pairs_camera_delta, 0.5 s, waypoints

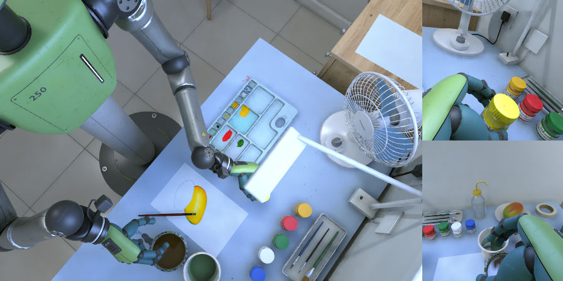R -136 234 764, 57 -5 82, 45 85 -26, 52, tips 15 13 124, 24 80 126, 6 80 125, -10 41 66, -21 39 60. L 154 166 976, 42 84 34, -87 48 -11, 38, tips 15 -19 124, 24 -72 125, 6 -73 125, -10 -43 56, -22 -42 51. Camera 1066, -1 -24 -97

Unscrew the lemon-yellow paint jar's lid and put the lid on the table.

R: position x=+11 y=-13 z=+41 rotation rx=-9.2 ry=-20.1 rz=+3.5 grip=+1 thumb thumb_x=+0 thumb_y=-1 thumb_z=+0 index index_x=+0 index_y=+0 index_z=+0 middle middle_x=+0 middle_y=+0 middle_z=+0 ring ring_x=+0 ring_y=+0 ring_z=+0 little little_x=-1 little_y=+0 little_z=+0 | L: position x=-174 y=+20 z=-16 rotation rx=-0.5 ry=-1.6 rz=-6.0 grip=-15 thumb thumb_x=+3 thumb_y=-34 thumb_z=-11 index index_x=-2 index_y=+17 index_z=-5 middle middle_x=-1 middle_y=+17 middle_z=-6 ring ring_x=+0 ring_y=+1 ring_z=+0 little little_x=+1 little_y=+1 little_z=+1
